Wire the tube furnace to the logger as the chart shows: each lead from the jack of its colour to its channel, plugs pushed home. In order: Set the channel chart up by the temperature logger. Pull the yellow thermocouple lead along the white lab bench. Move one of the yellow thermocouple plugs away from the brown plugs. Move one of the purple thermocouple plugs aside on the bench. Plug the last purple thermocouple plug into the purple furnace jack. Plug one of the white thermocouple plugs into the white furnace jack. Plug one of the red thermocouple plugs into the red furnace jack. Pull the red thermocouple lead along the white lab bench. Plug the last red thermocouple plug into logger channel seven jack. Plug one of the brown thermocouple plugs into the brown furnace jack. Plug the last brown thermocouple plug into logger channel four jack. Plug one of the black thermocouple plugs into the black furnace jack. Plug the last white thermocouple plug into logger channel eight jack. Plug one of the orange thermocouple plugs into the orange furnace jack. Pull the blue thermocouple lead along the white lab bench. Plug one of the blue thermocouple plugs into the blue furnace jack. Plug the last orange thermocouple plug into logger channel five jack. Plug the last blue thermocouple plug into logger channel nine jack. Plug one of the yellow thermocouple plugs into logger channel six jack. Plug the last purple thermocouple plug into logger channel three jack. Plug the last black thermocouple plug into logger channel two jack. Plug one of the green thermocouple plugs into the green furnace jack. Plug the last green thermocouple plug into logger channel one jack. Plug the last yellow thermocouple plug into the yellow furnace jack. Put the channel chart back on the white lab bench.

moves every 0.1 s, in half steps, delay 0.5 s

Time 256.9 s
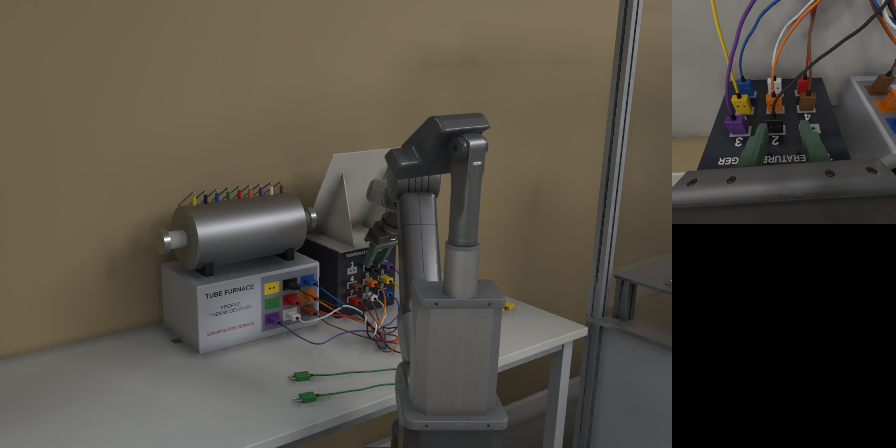C515 R525654731468586539424501435039e539571617

R422494397500478500500
R418496394500476500500
R418498394499476502500
R420498396497476500500
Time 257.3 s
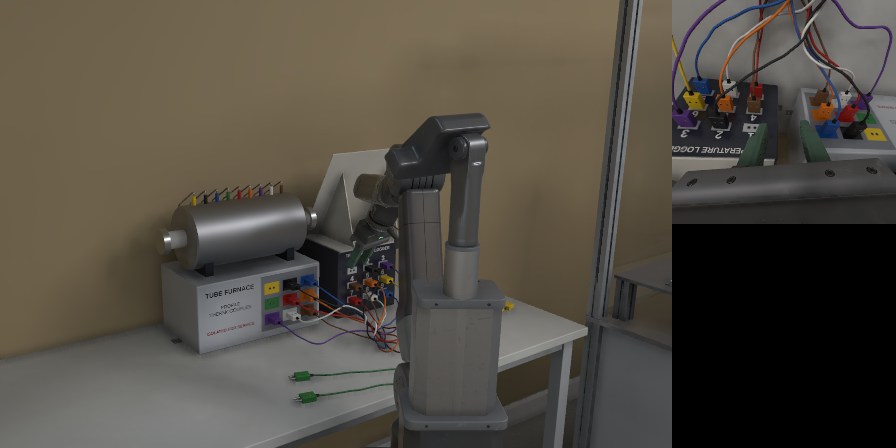C515 R510650708462587533436502423039e538565601

R420494396497476500500
R420490398499476502500
R422490397499476502500
R423492395500478500500
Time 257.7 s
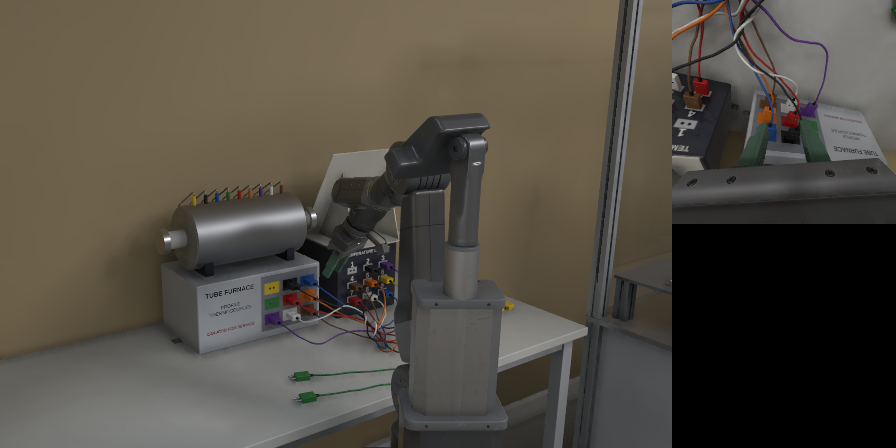C515 R493649687457586527450502414039e539562586

R423496395500478500500
R423496395499476502500
R425494399497476500500
R426490405499476502500
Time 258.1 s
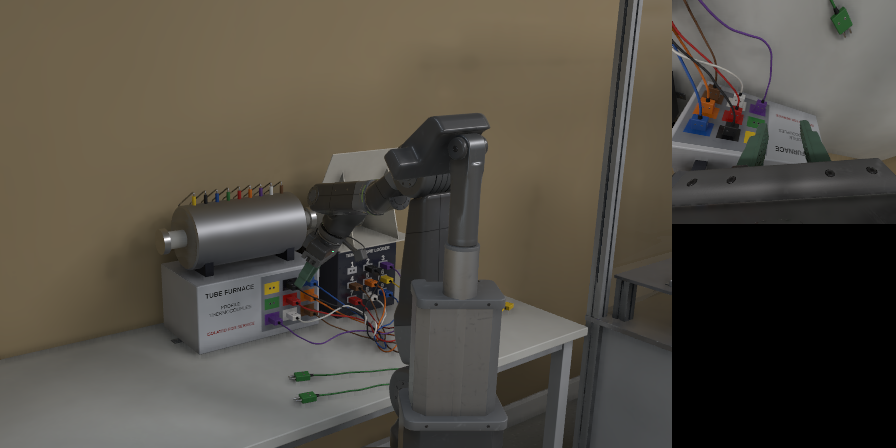C515 R476648665453587518465501406039e542561576

R427490403499476502500
R425490399499476502500
R422492397497476500500
R419494400497478500500
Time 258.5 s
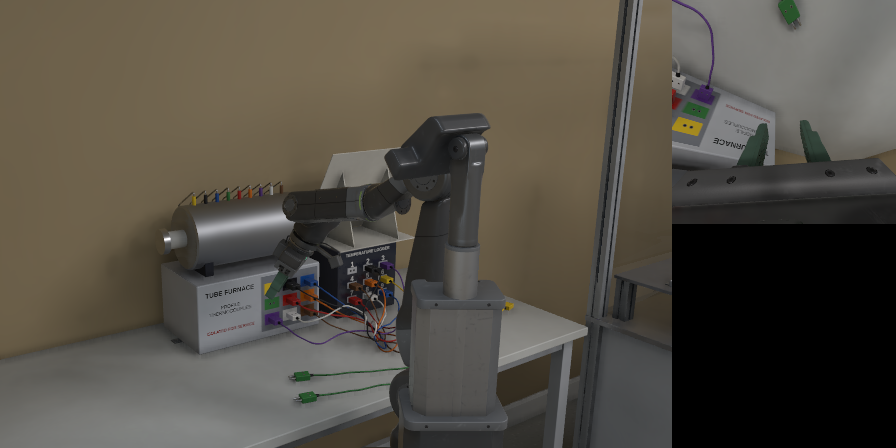C515 R460647643451587511481501402039e546561572

R423492405499478502500
R429492414499476502500
R443494432499476502500
R457496450499480502500
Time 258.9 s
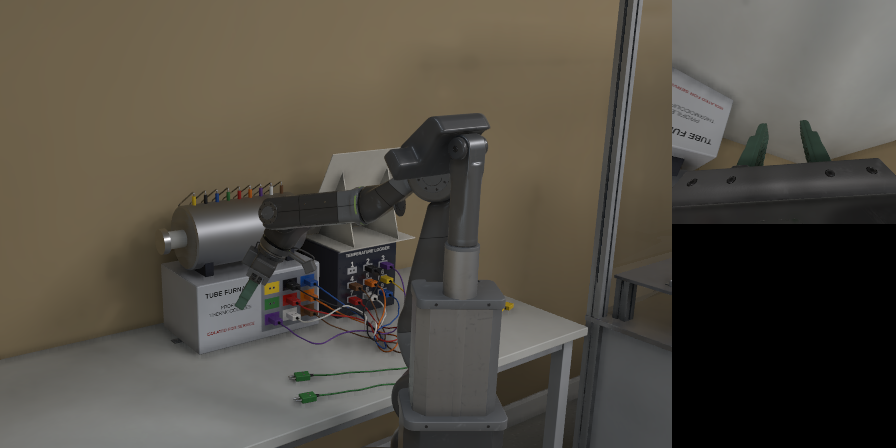C515 R444645622450587502498501400039e545561572

R473496469499484502500
R484498484497488500500
R494498495
R498498499
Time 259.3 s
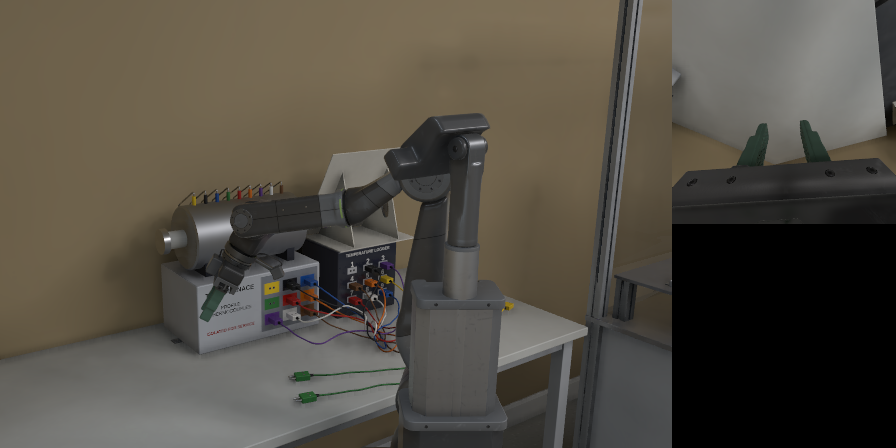C515 R429644602451587493515501401039e538561574

hold
hold
hold
hold
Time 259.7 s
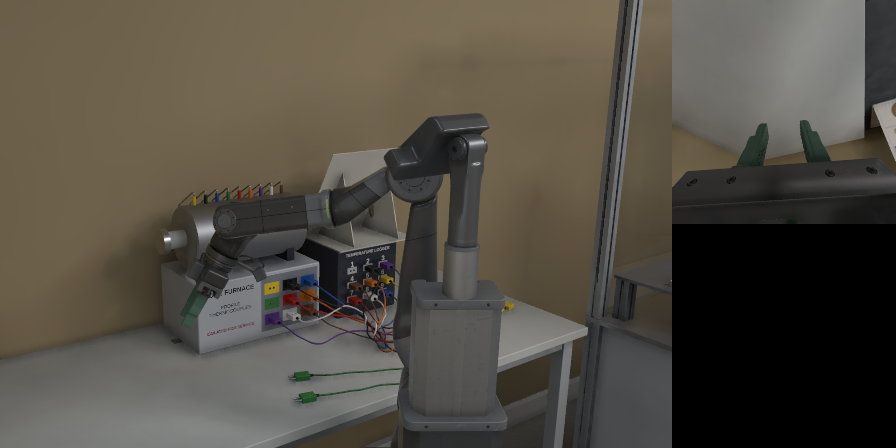C515 R423644596452587487525500403039e534561574

R503500502
R505500504
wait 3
B501498500
B506492500
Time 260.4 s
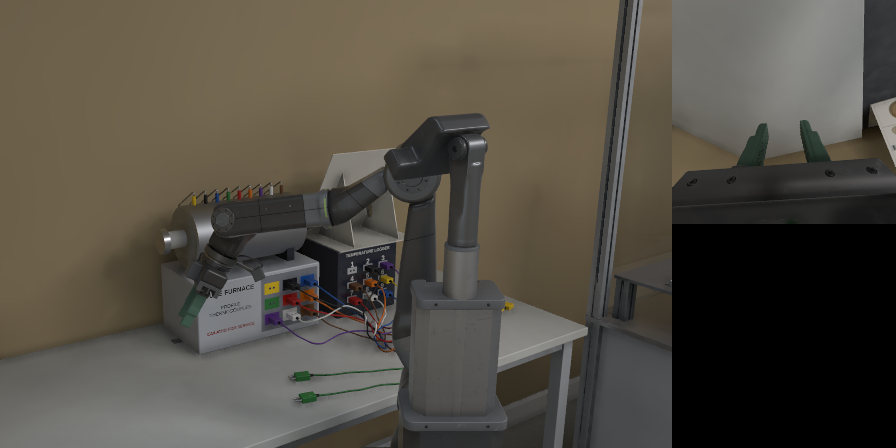C515 R423644597452587487525500403039e534561574

B512483500
B519472501
B525463501
B531456500
B534451500
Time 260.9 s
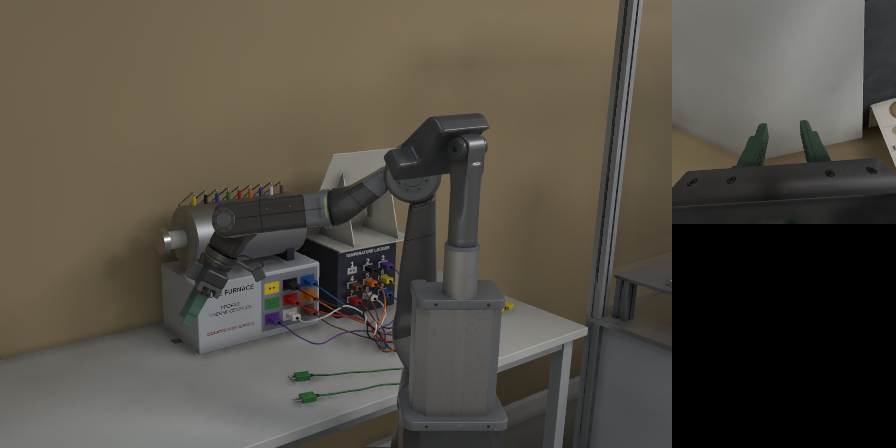C515 R424644597452587487525500403039e536561575

B537447501
B538445501
B538445500
B536448500
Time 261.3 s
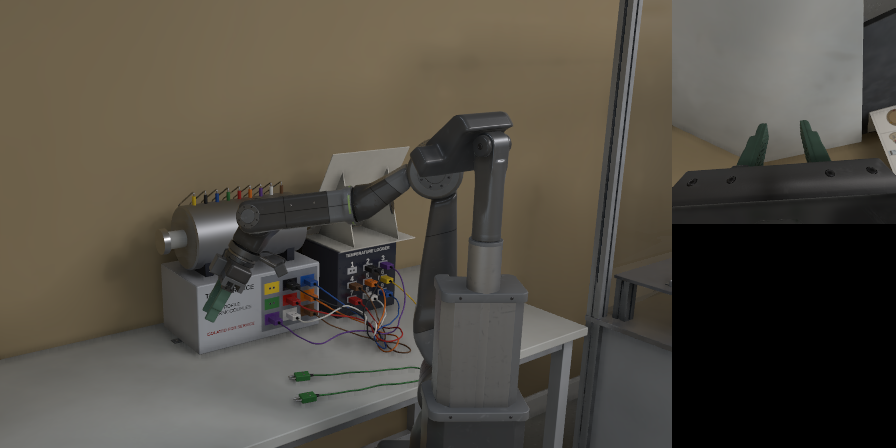C515 R439644607452587487525500403039e550561585

B533452501
B529457501
B525464500
B519472500
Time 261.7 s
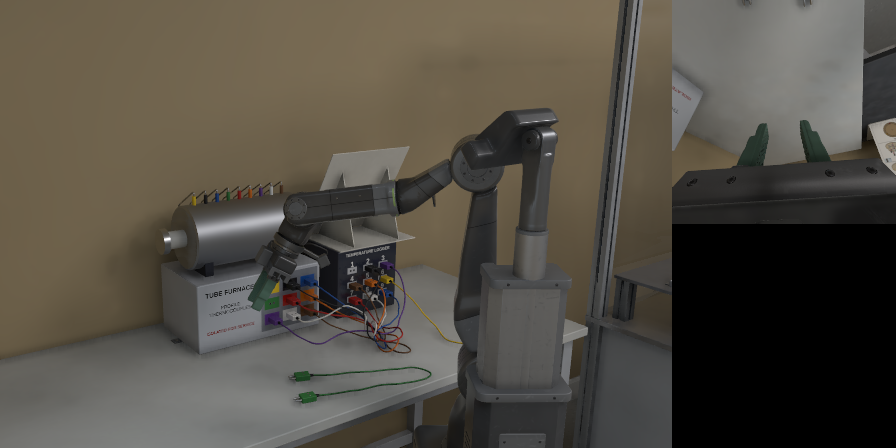C515 R462644624452587487525500403039e573561601

B512482500
B505492500
hold
R498500499
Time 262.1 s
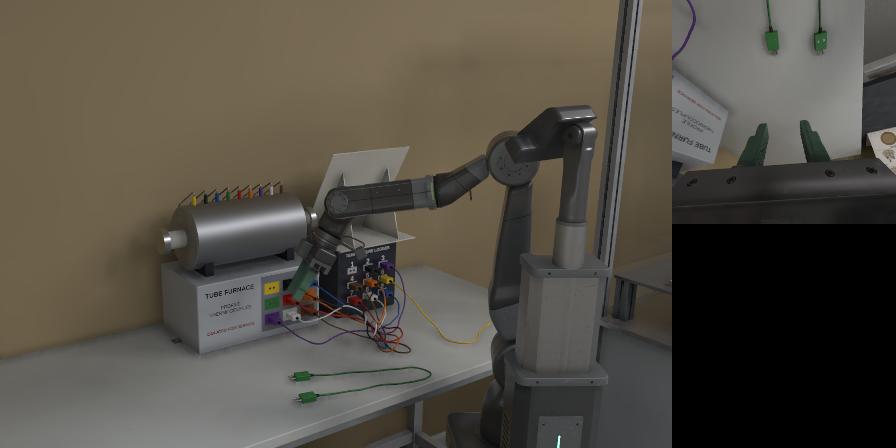C515 R480644637451586487526500403039e591561615

hold
hold
R506508502
R510522503
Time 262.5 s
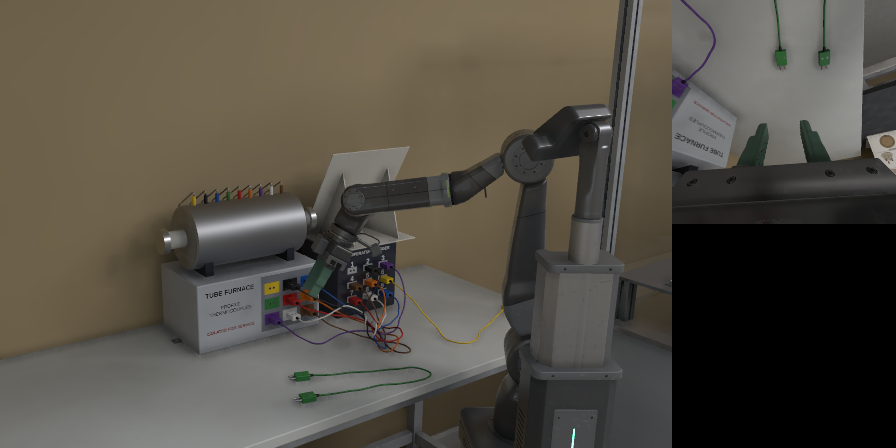C515 R485644640452586487526500403039e596561618

R516544502
R519564501
R517584500
R510598500
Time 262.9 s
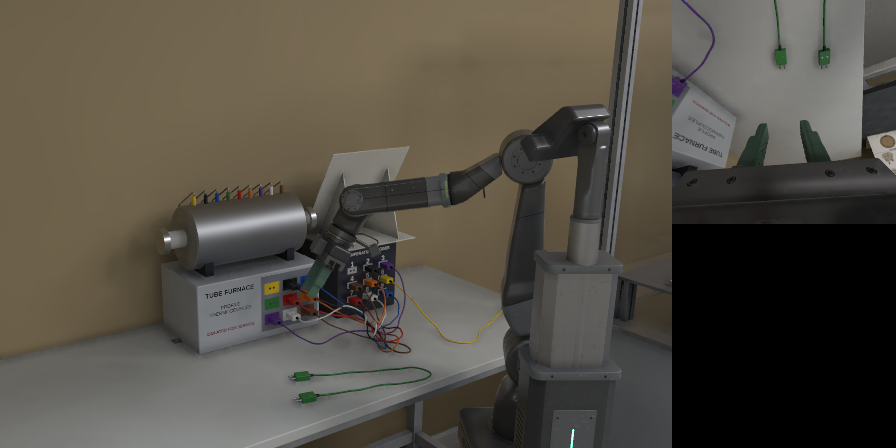C515 R485645640452587487526500403039e595561618

R498598499
R491588499
R488570496
R486552495
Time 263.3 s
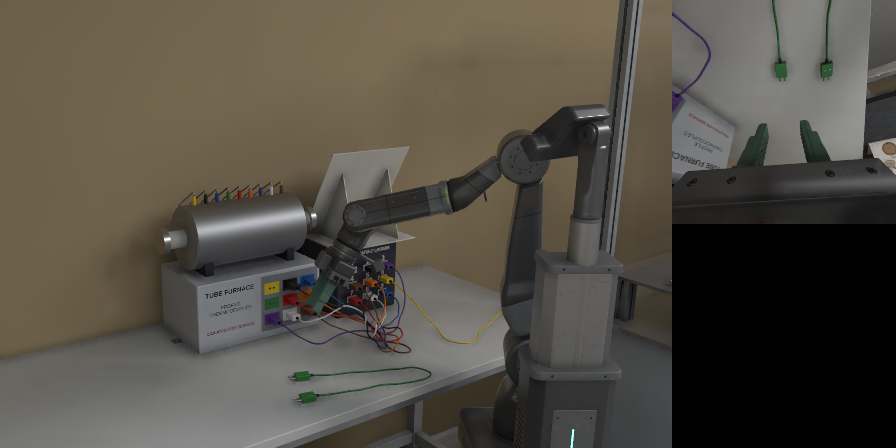C515 R488658640452587487526500403039e592562618

R490534497
R496522499
R500510500
hold
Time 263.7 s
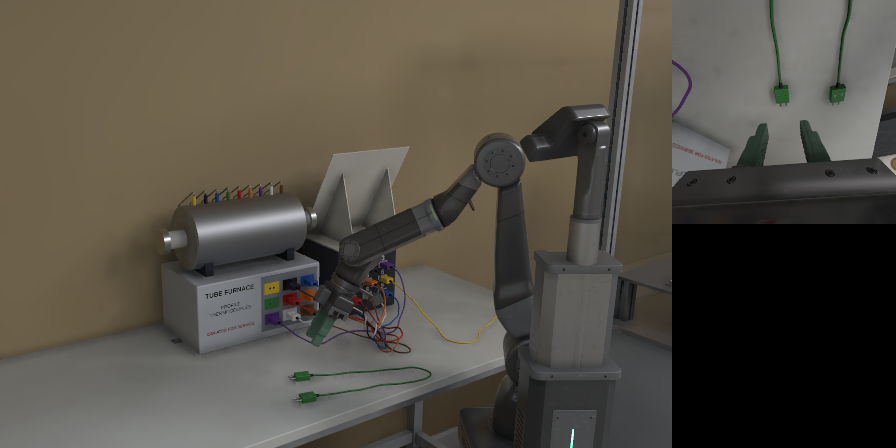C515 R486677640452587487526500403039e580564621

hold
R499504502
R499512502
R499522502
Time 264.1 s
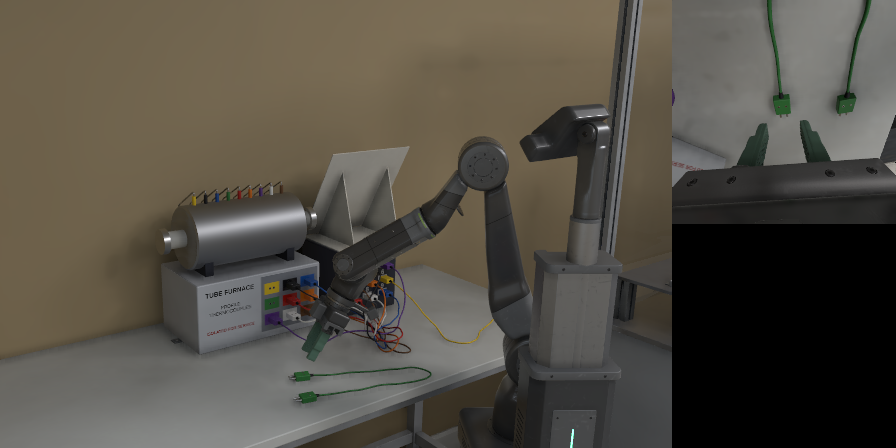C515 R485682639452587487526500403039e575566621

R498528499
R496534499500498500500
R493536500
R494532501
R497526498
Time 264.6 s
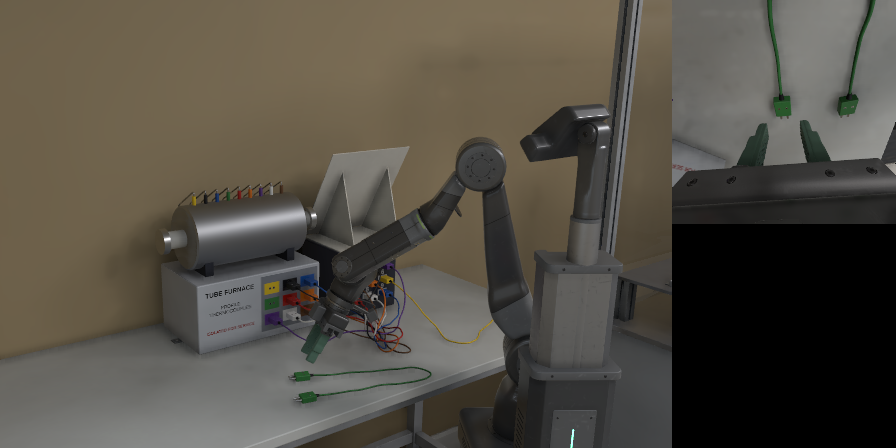C515 R484684639452587487526500403039e572567622

R498518499
R500510500
R500504503
R502500501
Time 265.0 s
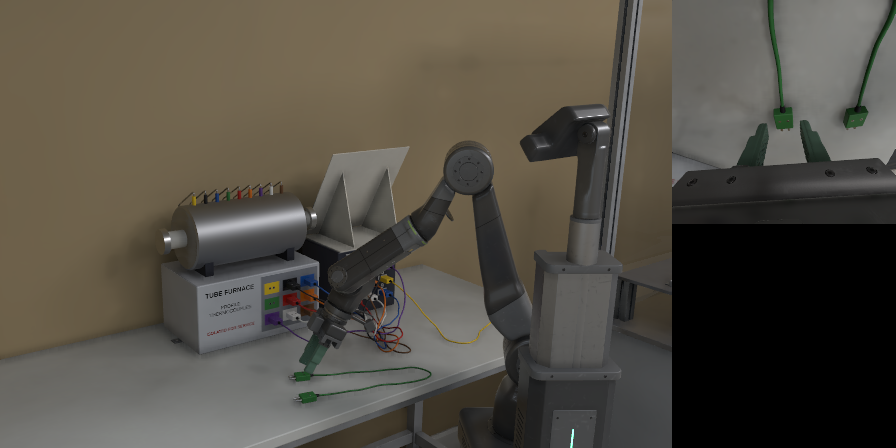C515 R483691639452587487527500404039e566569623

hold
R500500500500500500461
hold
hold
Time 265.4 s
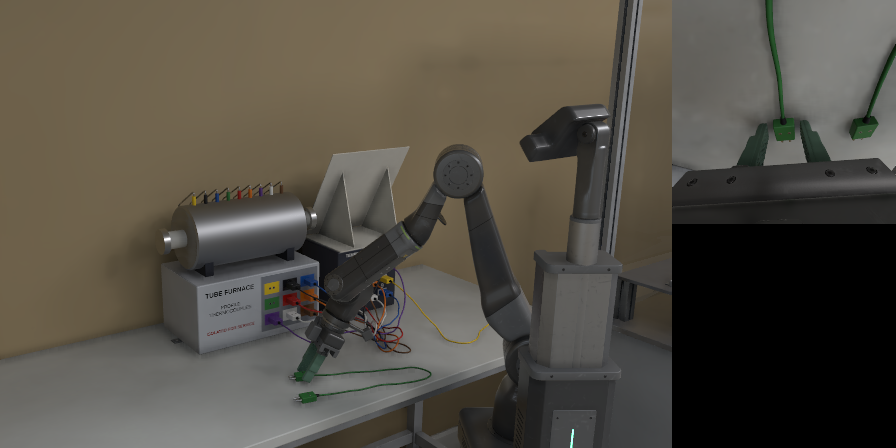C515 R482695639452587487527500404039e563570624

hold
R503500500
hold
hold
R506486499
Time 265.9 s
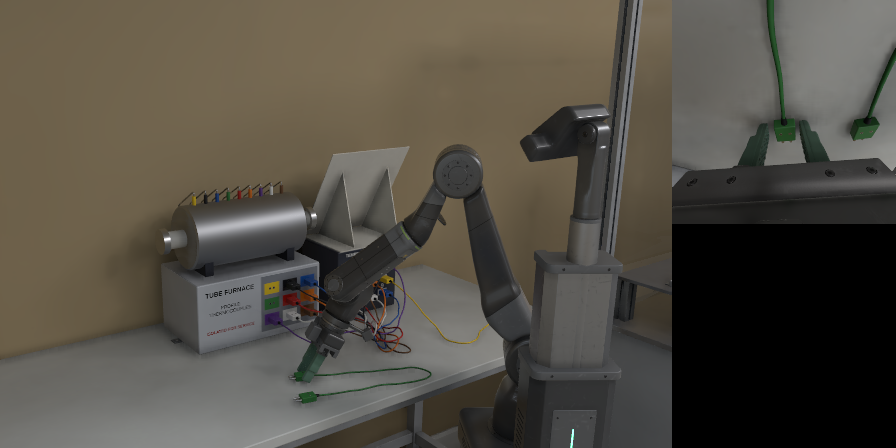C515 R482695639452587487526500404024e563570624

R510468500
R518436506502502501500
R525412510500506500500
R526390519500516500500
R520382527500526500500
R513390537500544500500
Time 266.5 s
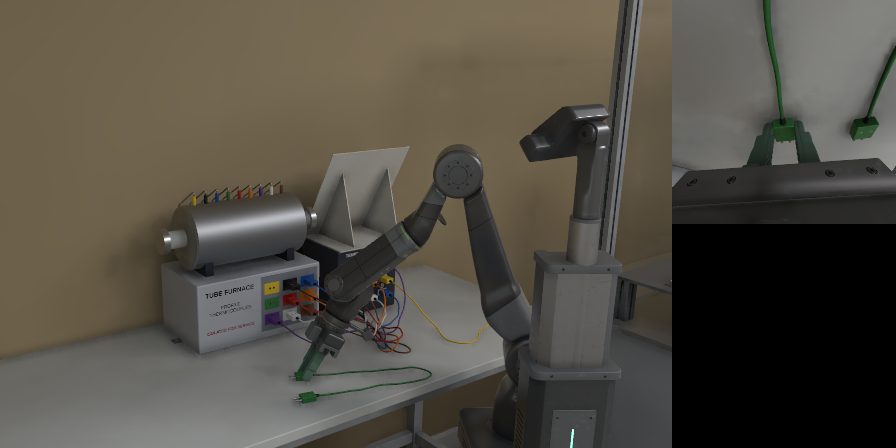C515 R482693639452587487527500404024e566569623

R503410547500560500500
R491438553500568500500
R485464558500572500500
R477482562500576500500
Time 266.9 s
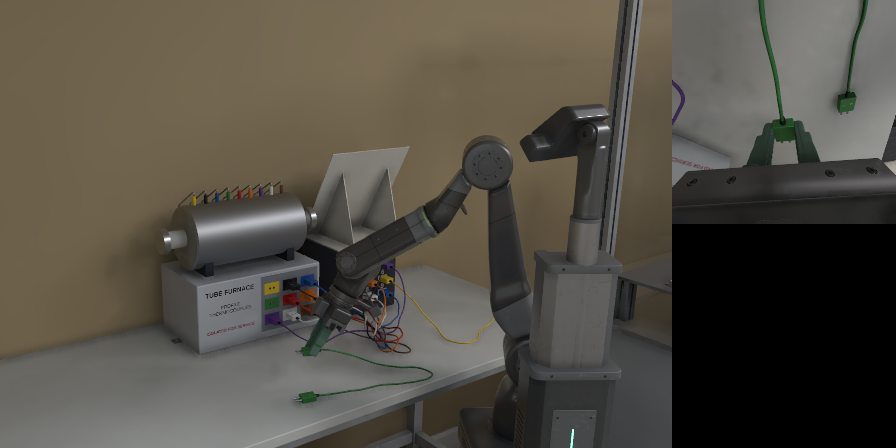C515 R487674642451587491519500402024e585563620

R471494568499576502500
R461514578500572503500
R455536586502564501500
R452556586500544500500
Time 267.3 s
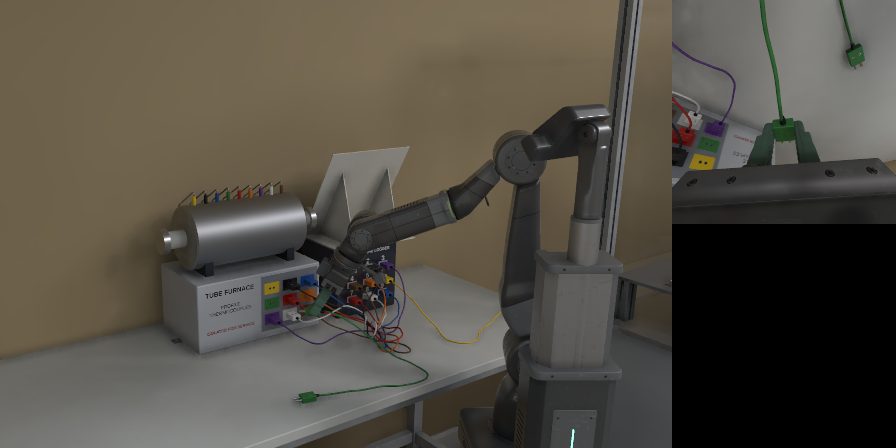C515 R487657652452587512476500403024e591562618

R453566582499524502500
R458560568500512503500
R464544556
R473526540500502500500
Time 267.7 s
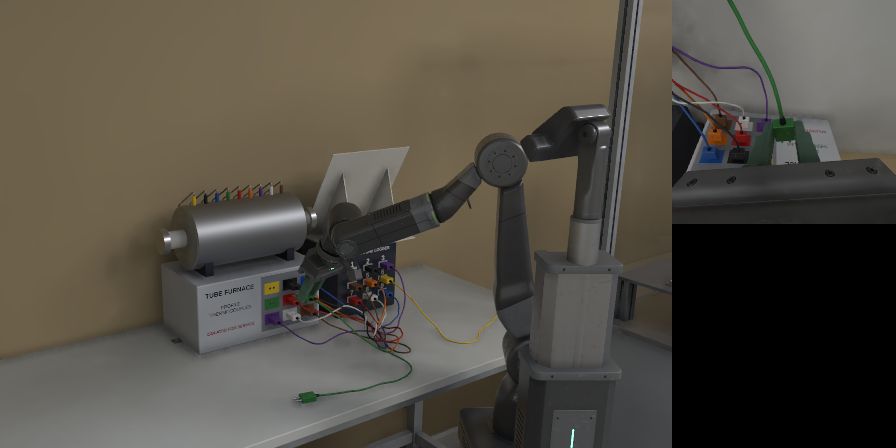C515 R480658667465587535430500429024e575566621

R484512525
R493504512
hold
hold
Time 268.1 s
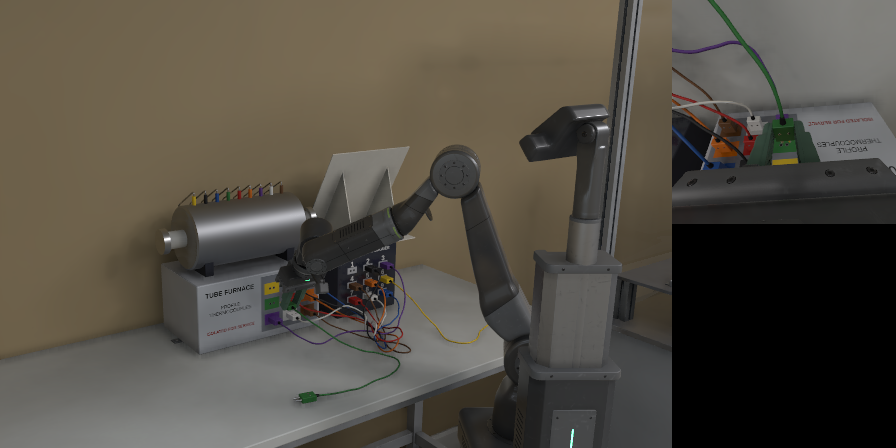C515 R470670683471587540418499442024e558573628

hold
hold
hold
R501500498
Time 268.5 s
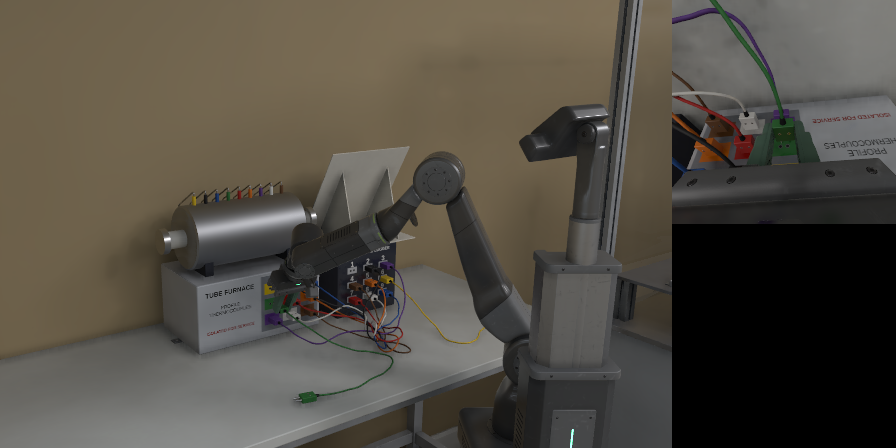C515 R466673688471587540418499443024e555575630

hold
R501498498
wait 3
R504500505
R506502509
R503502510
R499500509502500501500
R496500509
R495500511
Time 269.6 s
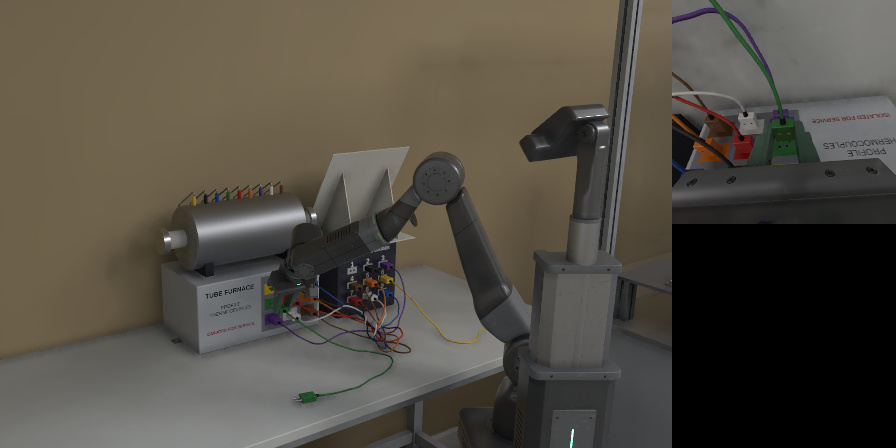C515 R466673688471587540418499443024e555575630

R495498511
R496498509
R497498508
R494498508
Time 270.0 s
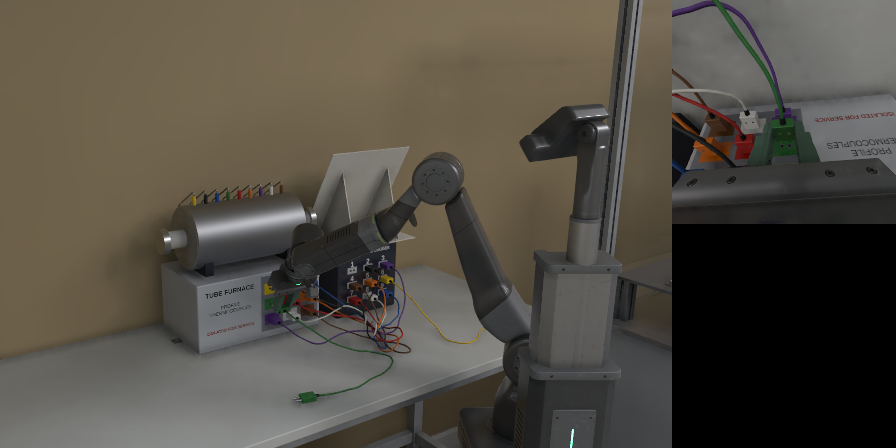C515 R466673690471587541418500442024e554576631

R495498506
hold
hold
hold
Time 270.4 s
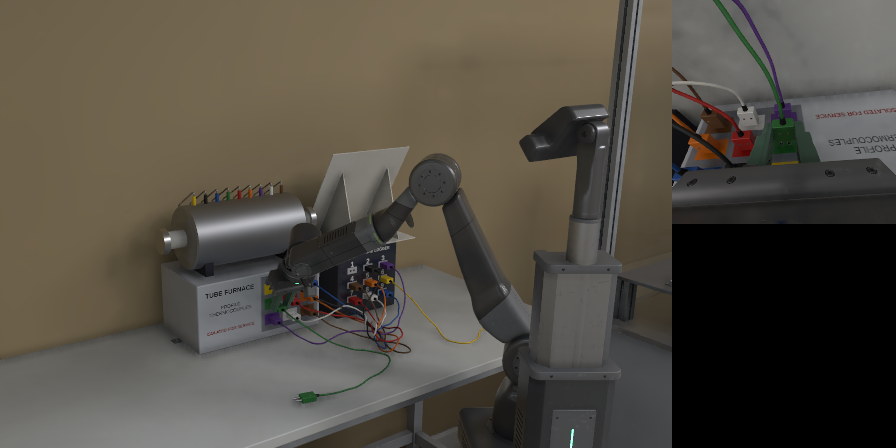C515 R465674692471587541418499443024e553577632

R499498502
R496498505
R495498506
R494498508
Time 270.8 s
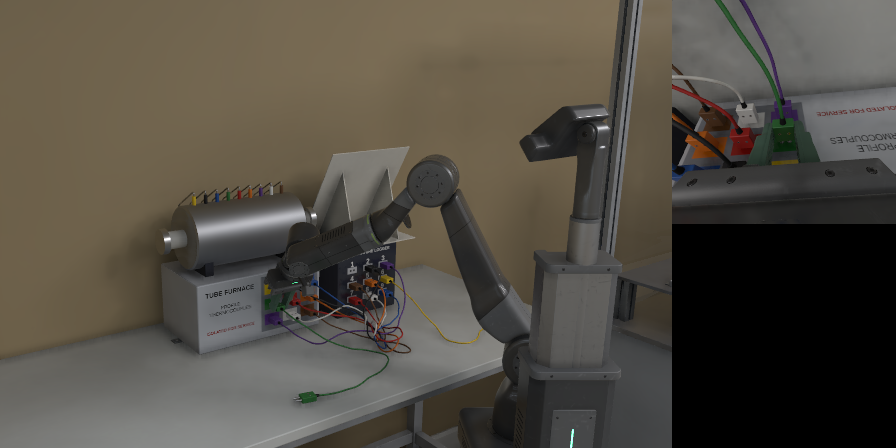C515 R464674693471587541418500443024e552577633

R493500510
R491500509
R492500511
R491500513
R491500513
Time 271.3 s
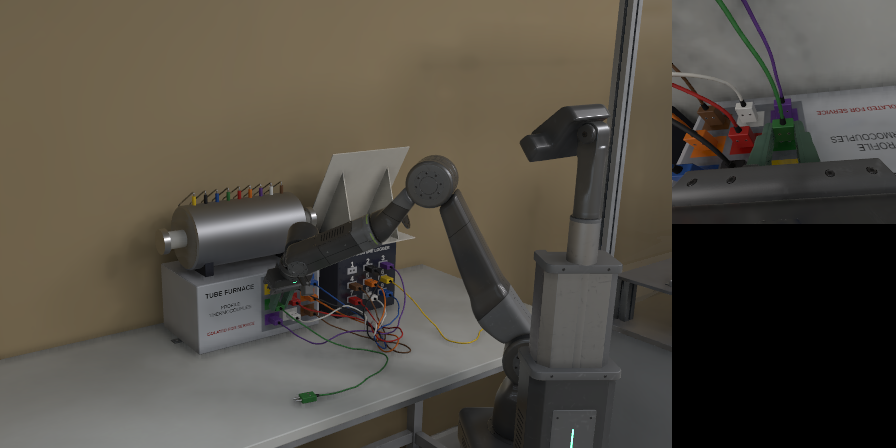C515 R463674694471587541418500443024e551578633

hold
hold
R500500500
R504500495
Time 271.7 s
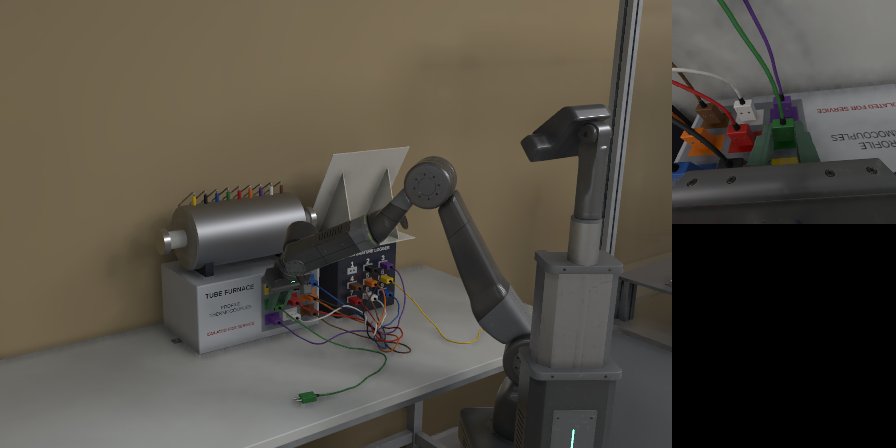C515 R462673695472587540418500443024e550579634

R505500494
hold
hold
R503498500500500500500
hold
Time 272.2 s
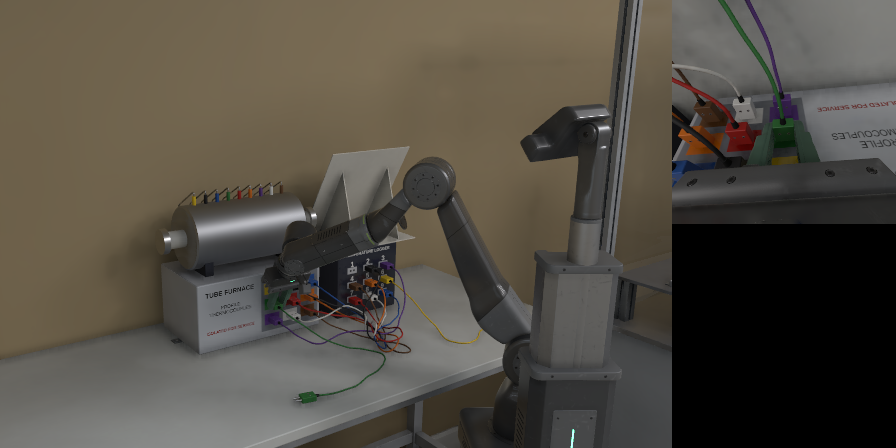C515 R462674696471587541418500443024e550579634

hold
hold
R503498500
hold
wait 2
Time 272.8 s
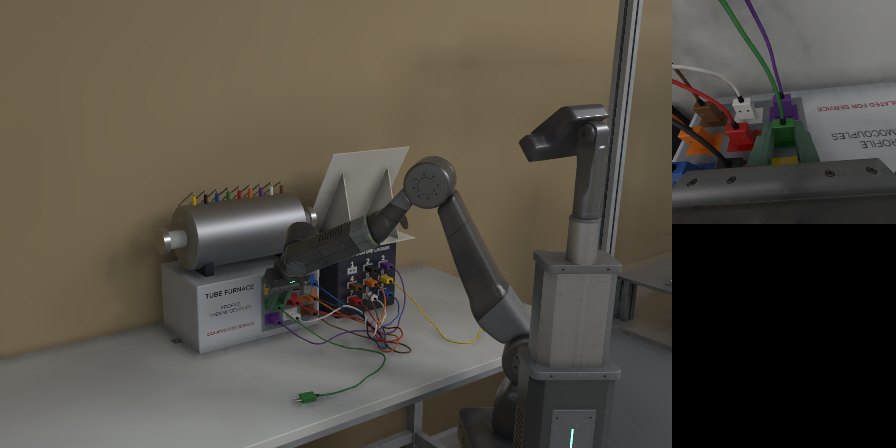C515 R462674696471586541418500442024e551578634

R503498500500500500515
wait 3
R501496498
R505486494
R511470485498498499500
R519448474498494499500
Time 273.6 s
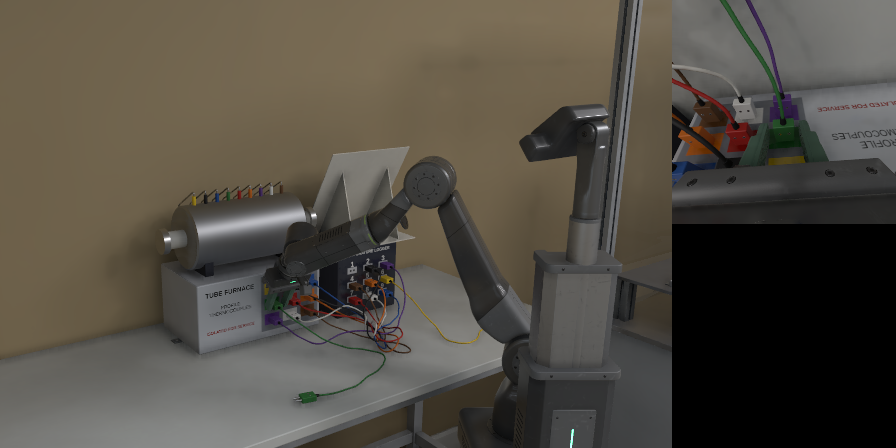C515 R462674696471586541418500442039e551578634

R525432459500488500500
R535430434500476500500
R545442411500462500500
R548466389500450500500
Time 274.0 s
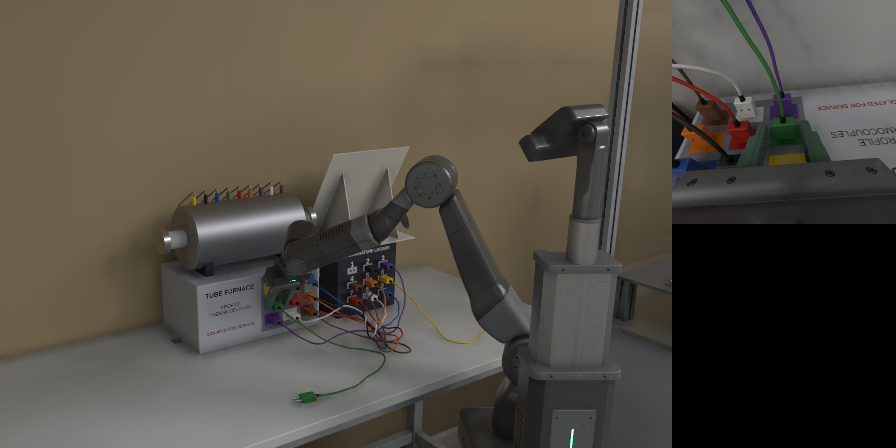C515 R463671694471587541419500442039e553577633

R549492378500444500500
R548514376500438500500
R547524381498436499500
R547524381498436499500
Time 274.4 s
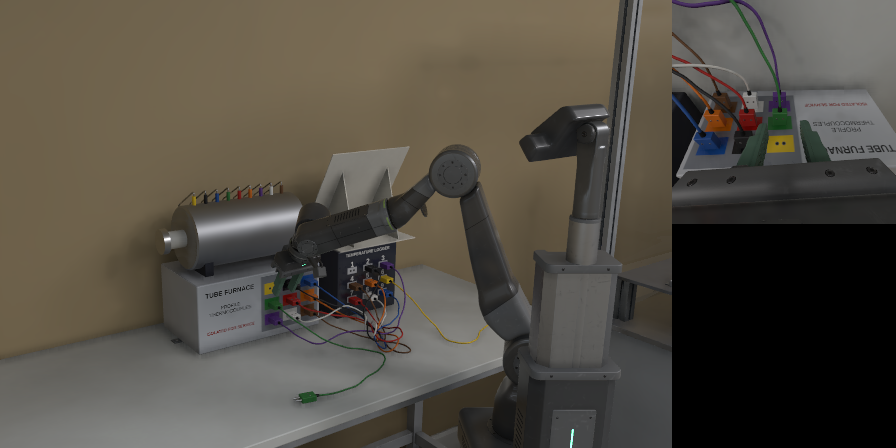C515 R470657681464586535430500429039e568569626

R548524376498436499500
R548530372500434500500
R545538377500434500500
R533554390498440499500
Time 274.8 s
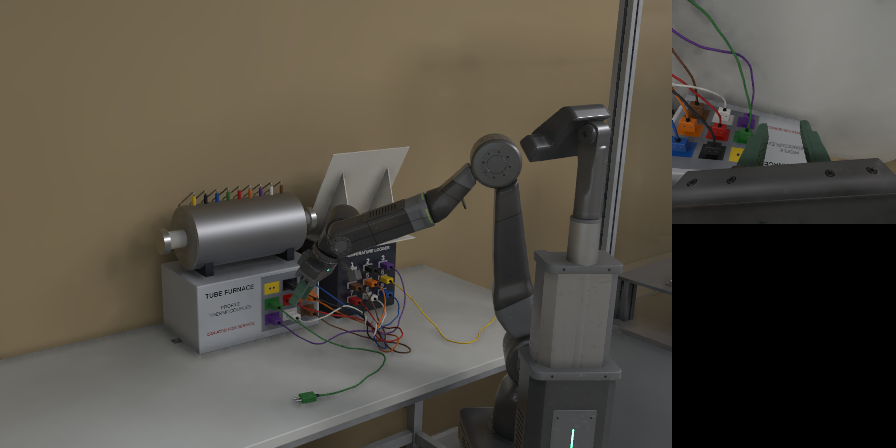C515 R480658655452586517467500406039e584563619

R519566410498450499500
R504570444498466499500
R496562475498480499500
R491544491498490499500
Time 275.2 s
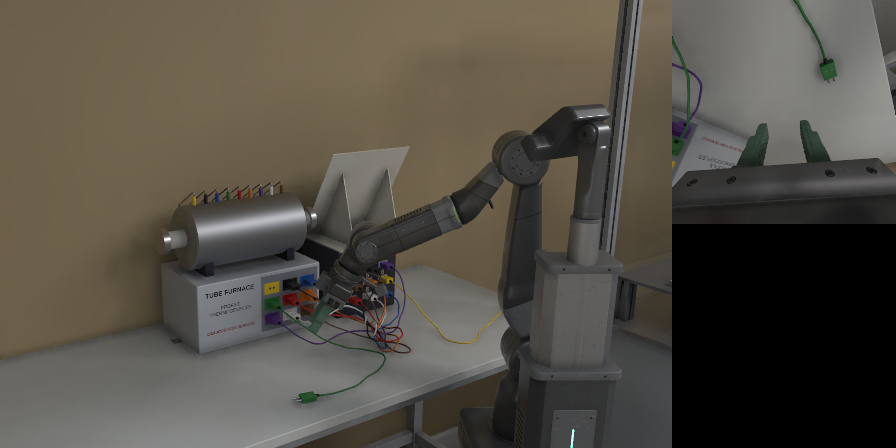C515 R490665629450586494513501401039e594562616

R492526497
R497512500500498500500
hold
hold
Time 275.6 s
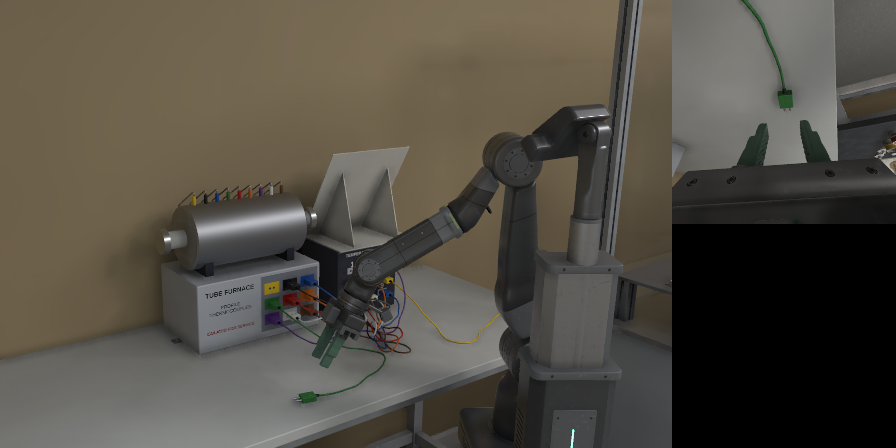C515 R491678616454587481539501408039e585563615

hold
hold
hold
hold
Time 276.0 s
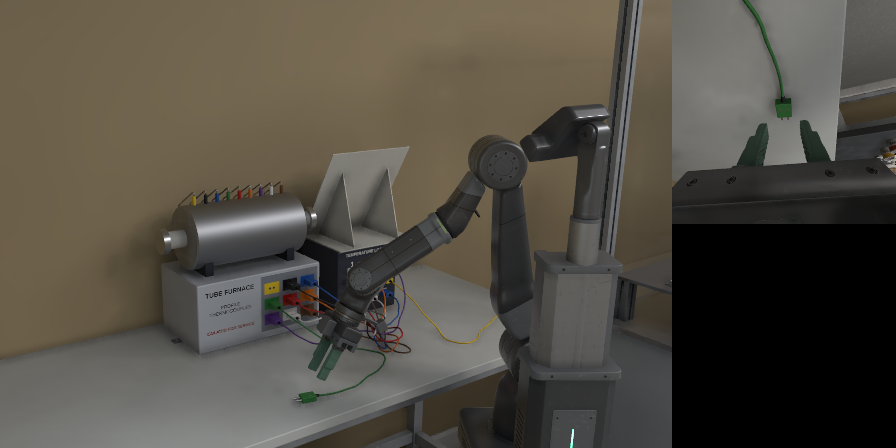C515 R490682616454587480541500409039e581564615

hold
R500504500
R497510500
R494520498
R491528496497502500500
R491534496
R494536498
R497532498
R497526498
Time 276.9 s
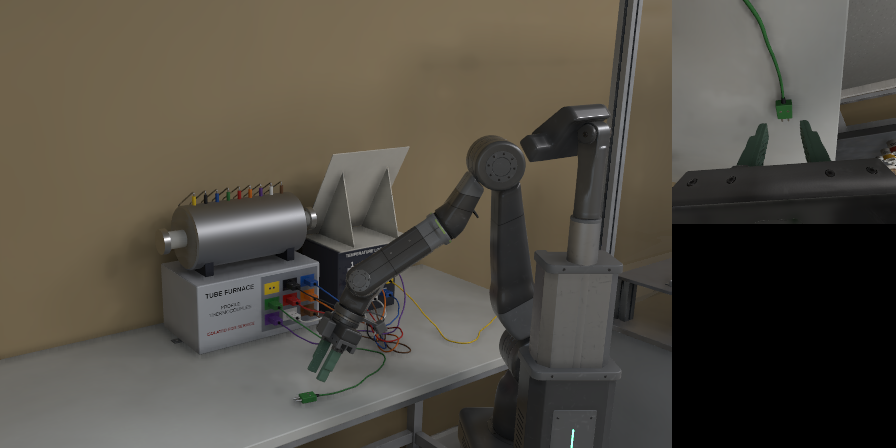C515 R489684616454587480541500409039e578565615

R494518498
R494510498
hold
hold
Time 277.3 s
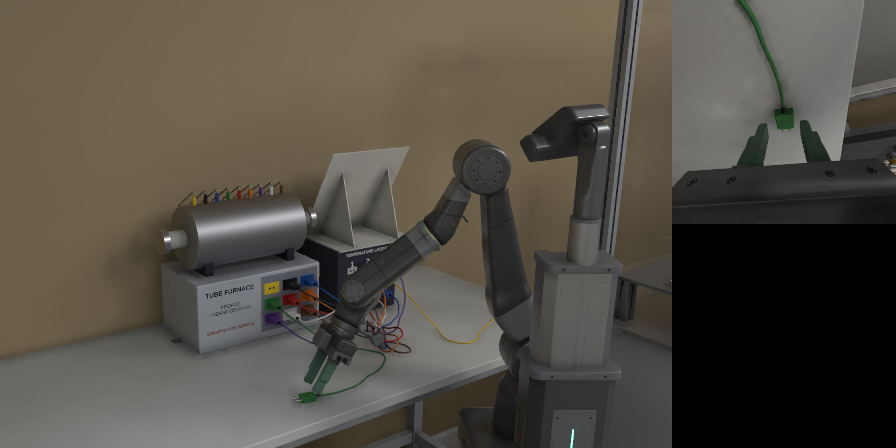C515 R487691615454587479540499408039e570567615

R502498501500500500461
hold
hold
hold
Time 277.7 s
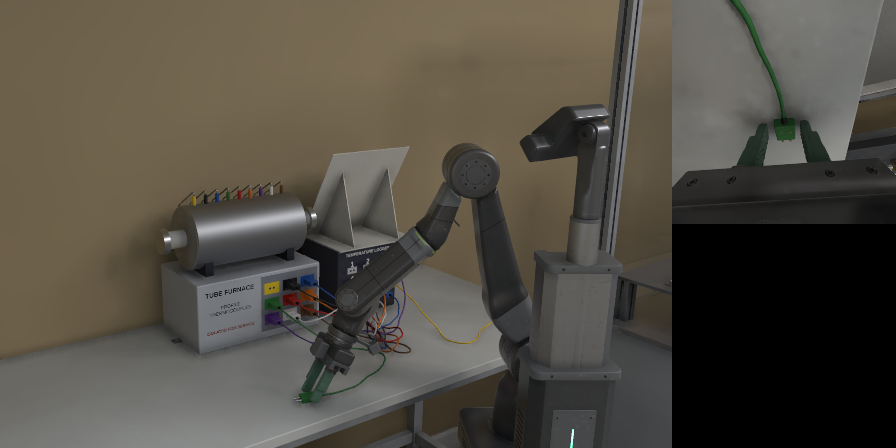C515 R486695614454587479540499408039e567569614

hold
hold
hold
hold
R504488501
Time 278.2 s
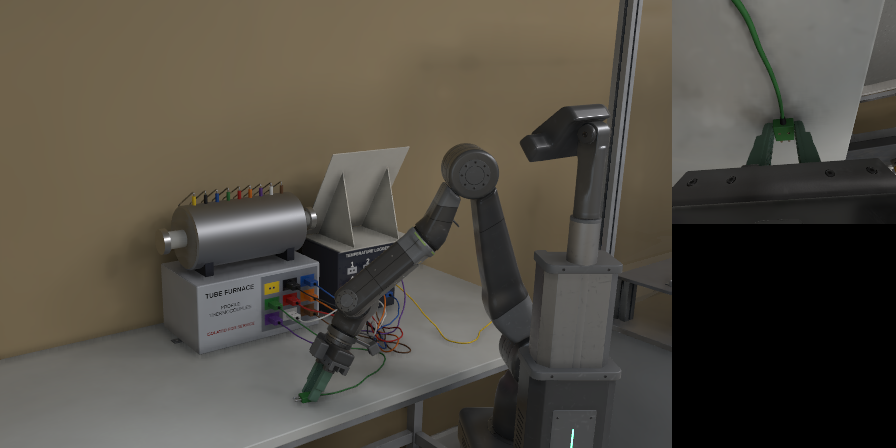C515 R486695614454587479540499408024e567568614

R508472503500502500500
R517446507500504500500
R524424515500506500500
R535408530500512500500
R541406549500518500500
R544418572500528500500
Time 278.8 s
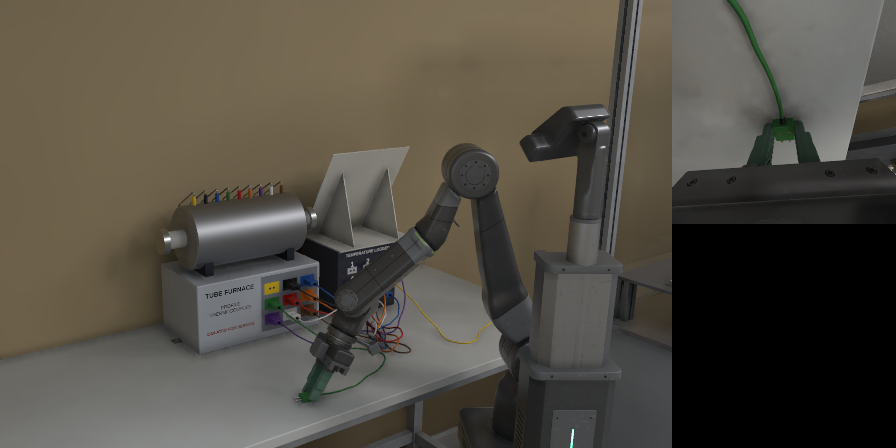C515 R486693614454587480540499408024e570567614

R545434592500536500500
R543454608500540500500
R543468618500542500500
R541478624501544498500
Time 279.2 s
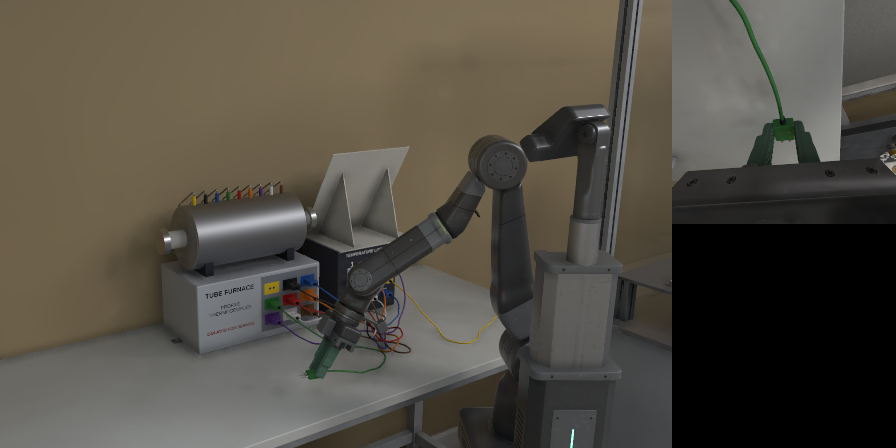C515 R492677619453587483533499406024e590562616

R543480625503546500500
R543484625503546500500
R545486625501546498500
R545486625500546500500
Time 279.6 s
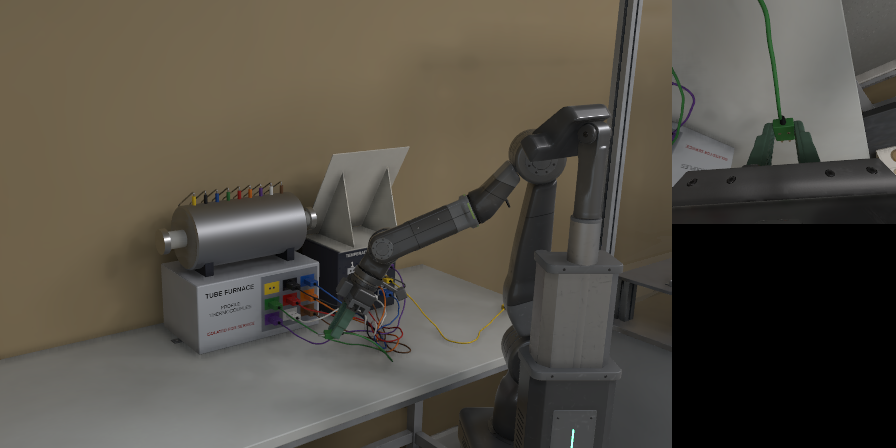C515 R501664639450586495509499400024e604561616

R544482626500546500500
R543482628501546498500
R541484631501546498500
R541488631503546500500
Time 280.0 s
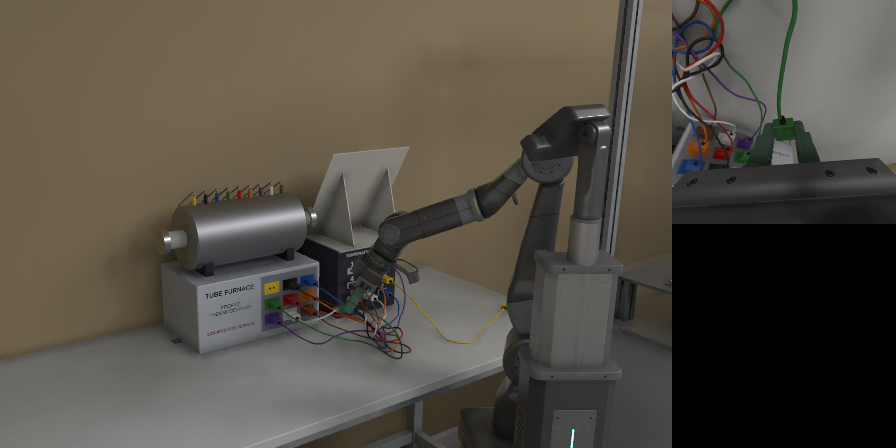C515 R510660664451586511476499403024e606561616

R539496627503544500500
R521514617501540498500
R501532604501532498500
R483538581500522500500
